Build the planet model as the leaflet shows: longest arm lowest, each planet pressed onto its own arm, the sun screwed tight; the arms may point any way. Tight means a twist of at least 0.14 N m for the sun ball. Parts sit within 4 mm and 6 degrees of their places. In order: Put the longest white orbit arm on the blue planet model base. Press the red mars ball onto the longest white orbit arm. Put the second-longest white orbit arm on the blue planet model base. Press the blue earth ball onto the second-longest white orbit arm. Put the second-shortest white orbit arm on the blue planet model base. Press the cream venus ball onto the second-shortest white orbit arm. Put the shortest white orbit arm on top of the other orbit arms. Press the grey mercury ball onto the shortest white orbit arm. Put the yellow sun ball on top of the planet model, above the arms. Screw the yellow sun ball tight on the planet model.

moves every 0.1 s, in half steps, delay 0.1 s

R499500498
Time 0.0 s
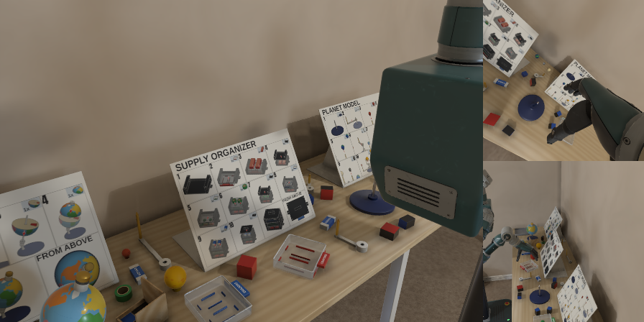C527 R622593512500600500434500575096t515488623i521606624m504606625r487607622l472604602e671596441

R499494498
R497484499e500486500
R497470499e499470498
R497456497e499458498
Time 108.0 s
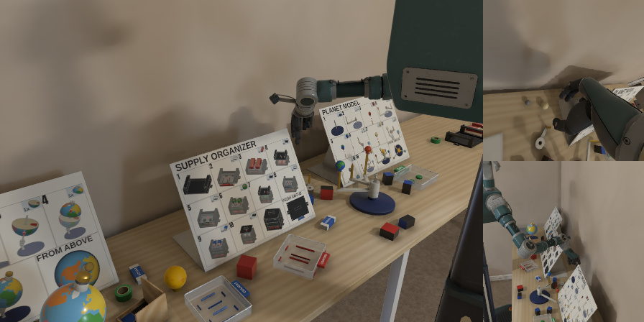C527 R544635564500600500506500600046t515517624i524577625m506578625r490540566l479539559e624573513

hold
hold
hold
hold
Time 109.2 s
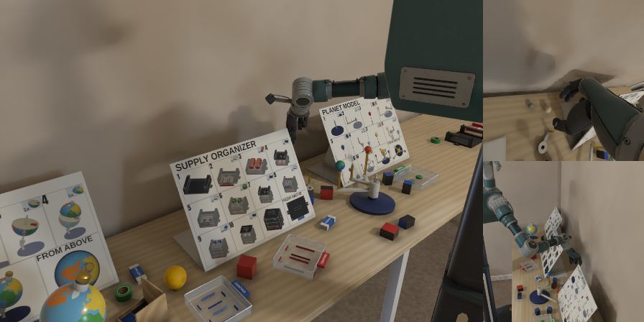C527 R542636565500600500504500600046t515517624i524577625m506578625r490540566l479539559e621573516

R518554532500482500500
R524568537500478500500
R523574533500478500500
R515568521503480501500
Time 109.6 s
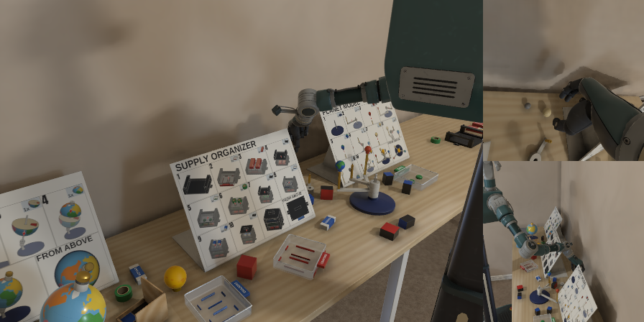C527 R546649572500600499491501600046t515517624i524577625m506578625r490540566l479539559e622574516

R507556510503484501500
R504538501
R502520499
R501508497
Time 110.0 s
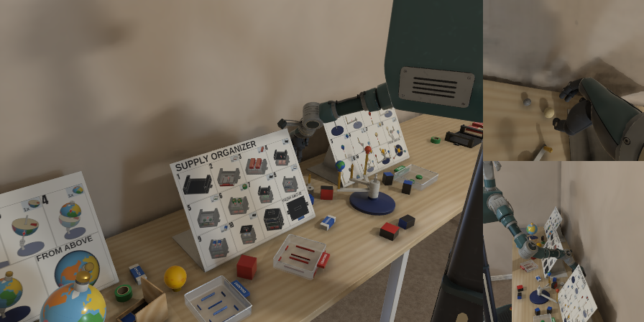C527 R548659575500600500482500598046t515517624i524577625m506578625r490540566l479539559e620577514

R499502498500498500500
hold
hold
R501506497
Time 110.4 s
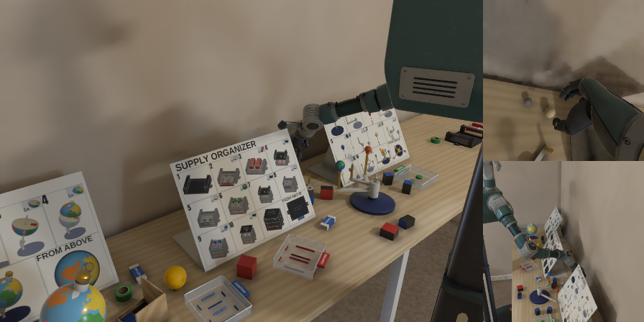C527 R548660575500600500481500598046t515517624i524577625m506578625r490540566l479539559e619577514

R501518497
R501538496
R499550498
R501550497e470516491
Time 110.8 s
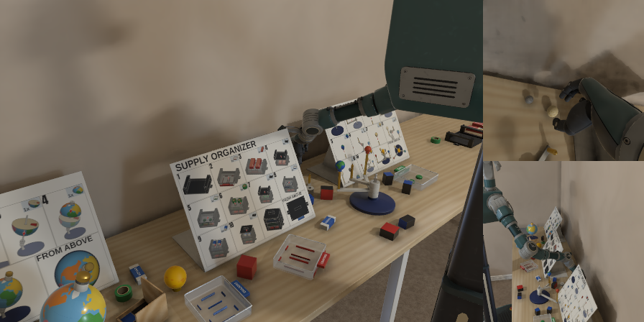C527 R548666575500600500481500598046t515517624i524577625m506578625r490540566l479539559e617579512

R503538497t500502500i500498500m500497500e475510493
R503524497t500508500i500493500m500492500e481508493
R501514496t500511500i500489500m500488500e486506494
R501506497t500510500i500489500m500489500e491504499
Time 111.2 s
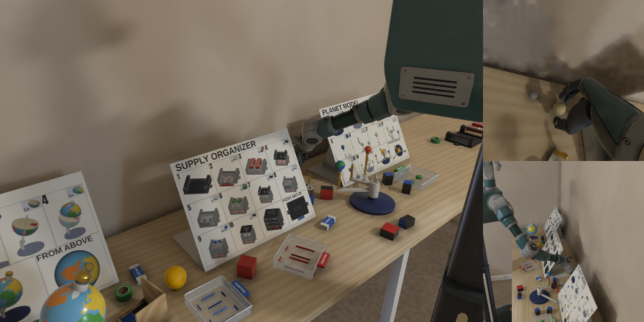C527 R548674575500600500481500598036t515522624i524572625m506572625r490540566l479539559e612582510

Rt500501500i499500500m500499500
Rt500507498i499498499m500497498r500500498l500500499
Rt501515496i499494498m500494497r500500497l500500497
Rt501518495i499491498m500491497r500500497
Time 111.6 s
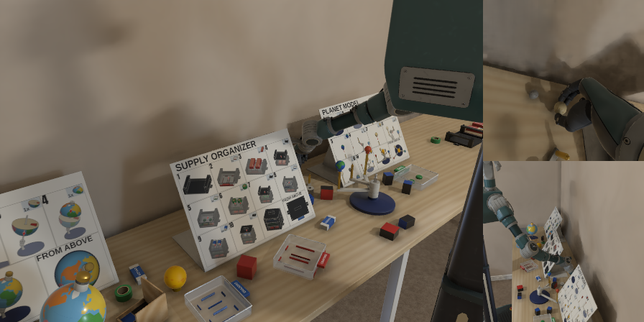C527 R548675575500600500481500598023t515529623i523567625m506566624r490540565l479539559e612582510

Ri499491498r500500497l501501497
Ri499491498m499491497r500500497
Rt502516495i499491498r500500497l501501498
R499492498r500500497l500500498
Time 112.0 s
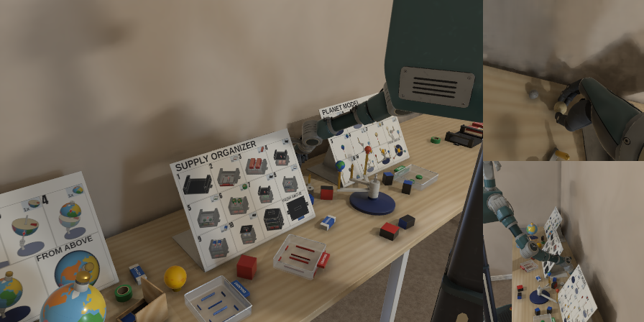C527 R548675575500600500481500598021t515530623i524566625m506565624r490540561l479540555e612582510

R499482498
R501468497r500501497l500500498
R501456497
R499446498
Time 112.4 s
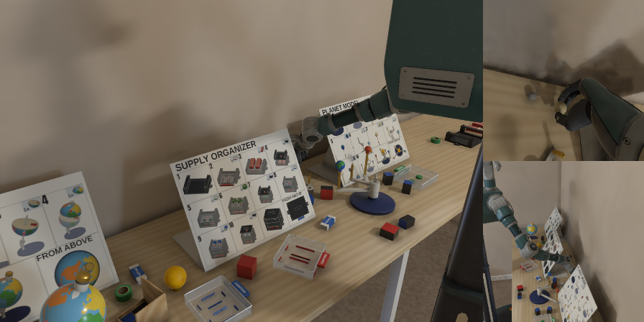C527 R548670575500600500481500598020t516530623i524566625m506564624r490541558l479540553e614581511

R499442496r499501499l500501499
R501454496
R501472497
R499486498t501517495m500493498r500502499l500501499
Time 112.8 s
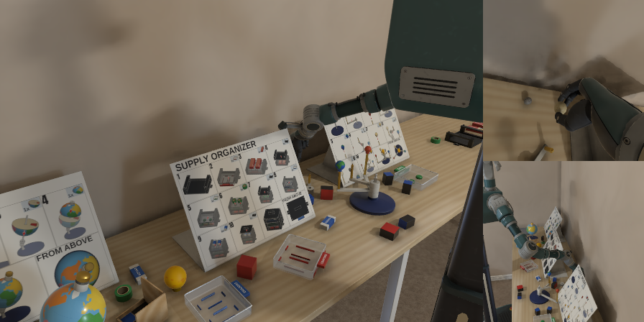C527 R548660575500600500481500598020t516530623i524566625m506564624r490541557l478541552e620577513

hold
hold
R501498497
R501496497
R502488493500502500500
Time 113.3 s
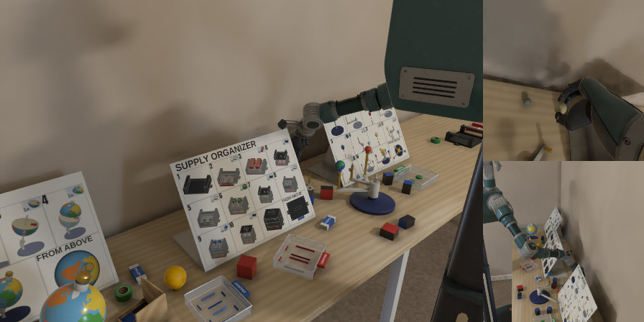C527 R548659575500600500481500598020t515530624i524566625m506565625r490543556l478542551e620577514

R503476489
R508456479500502500500
R515440466e544466514
R528434447500494500500
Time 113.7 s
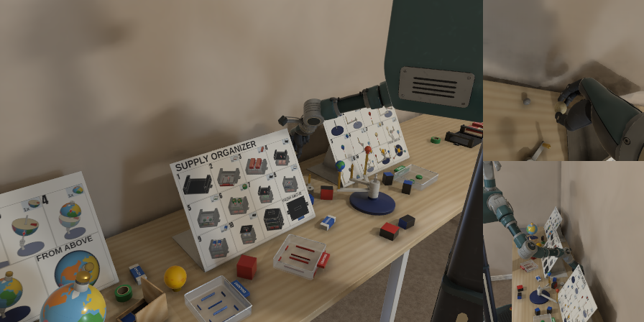C527 R549654573500600500482500598020t515530624i524566625m506565625r490543556l478542551e624575515

R544438432500486500500
R558444425500480500500
R567452425500476500500
R575458431500474500500
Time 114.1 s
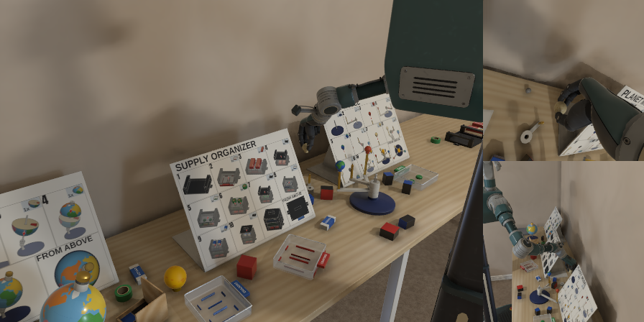C527 R557641560500600501474499597020t515530624i524566625m506565625r490543556l478542551e640562517

R583462436498474501500t501516495i498490497m500492497
R589472443498476501500
R588482447497476499500
R580494454497480499500
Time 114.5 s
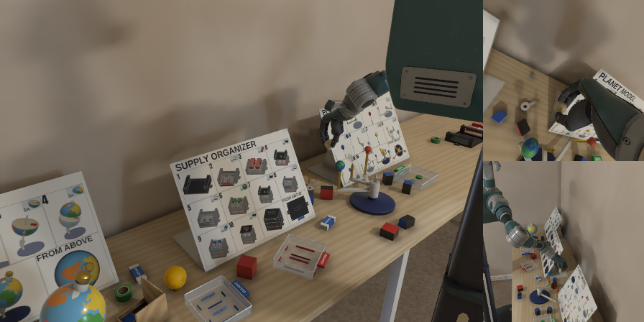C527 R575633547499600501457498590020t515530624i524566625m506565625r490543556l478542551e652535521

R570504462497484499500
R554514473497490499500
R538520482500494500500
R522520489
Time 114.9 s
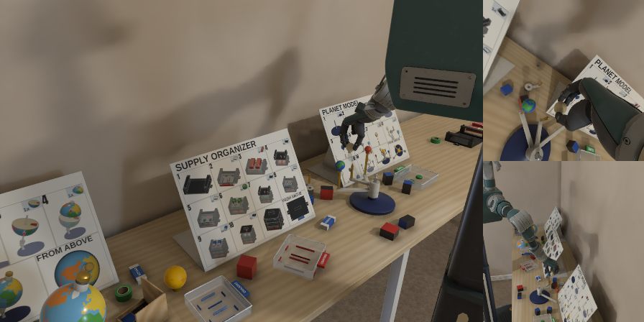C527 R589634540500600500446500584020t515530624i523566625m506565625r490543556l478542551e647516525

R509516495
R501510497499500498500
hold
hold
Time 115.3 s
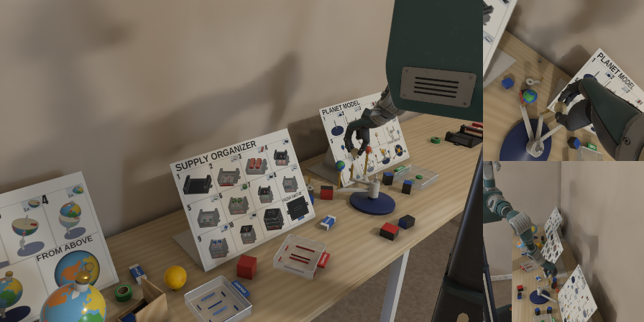C527 R592637538500600500445500584020t515530624i523566625m506565625r490543556l478542551e648519525

hold
hold
R496506493
R491512490
R491518492
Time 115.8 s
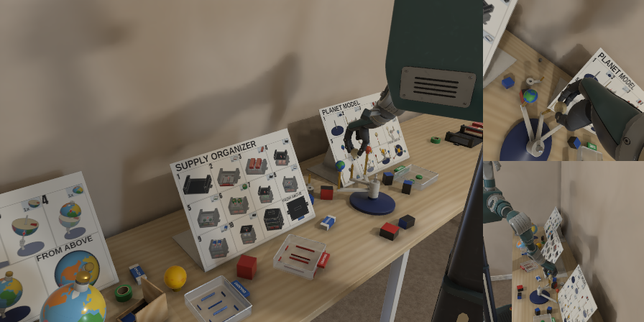C527 R592638538500600500445500584020t515530624i523566625m506565625r490543556l478542551e649520524

R494522495
R497520497
R499514496
R499510498
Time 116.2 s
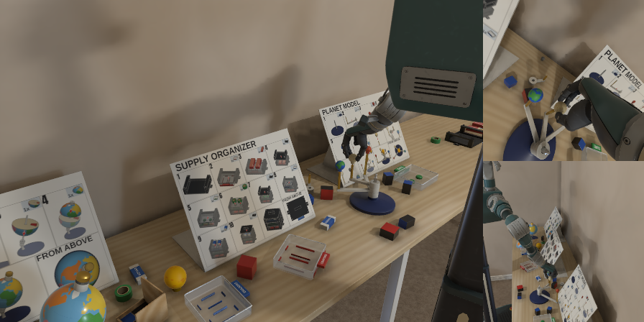C527 R591642537500600500445500584020t515530624i523566625m506565625r490543556l478542551e651526522

R499510498
R499508496
R499510496
hold
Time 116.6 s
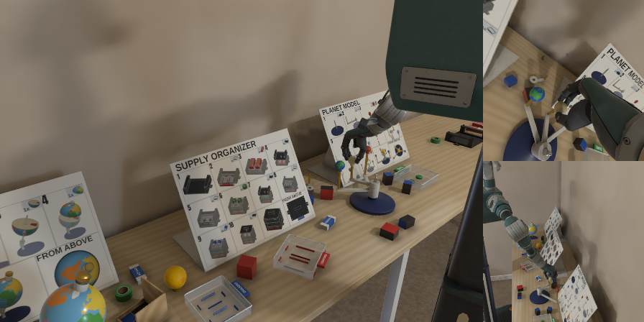C527 R590644537500600500445500584020t515530623i524566625m506565625r490543556l478542551e652529521

hold
R503498497
R503492495
R501488496
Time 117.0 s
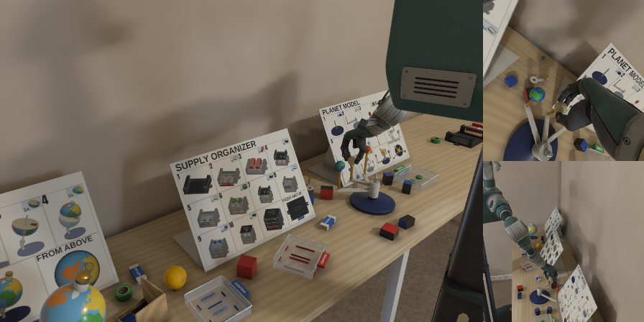C527 R590644537500600500445500584020t515530623i524566625m506565625r490543556l478542551e652529521

R499488498
hold
hold
hold
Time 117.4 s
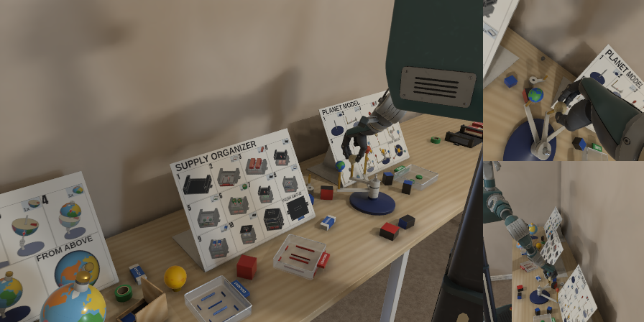C527 R591643537500600500445500584020t515530623i523566625m506565625r490543556l478542551e652527522

hold
hold
R497498497
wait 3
R497504499
R497506499t501512497i499493498m501494498
